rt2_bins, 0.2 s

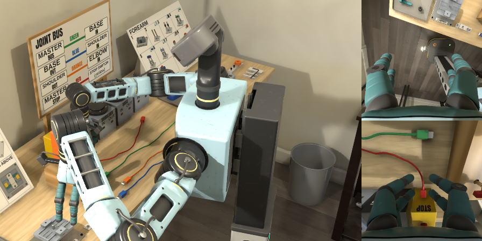R 515 -157 80, 0 0 -100, 30 95 0, 28, tips 19 -22 131, 19 22 131, -19 22 131, -19 -22 131. L 303 330 312, 0 0 -100, 0 -100 0, 112, tips 19 66 131, 19 -66 131, -19 -66 131, -19 66 131. Base. Camera -185 1251 1221, 20 -81 -55, -97 -25 2

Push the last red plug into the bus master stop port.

0 110 106 134 128 127 103 192 128 128 128 128 128 128 128 128 128 128 128 128 128 128 128 128 128 128 0 128 128 128 128 128 128 128 128 128 128 128 128 128 128 128
